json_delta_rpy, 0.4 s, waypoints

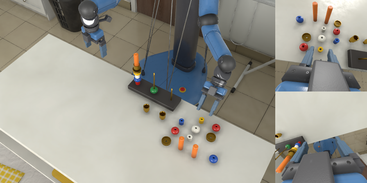R 638 2 206, 0 0 -100, 0 -100 0, 94. L 509 538 65, 70 9 -71, 13 -99 0, 48. Camera 1276 889 1217, -44 -44 -78, -67 74 -4

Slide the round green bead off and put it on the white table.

{"left": {"position": {"x": -30.3, "y": -128.8, "z": 15.2}}}
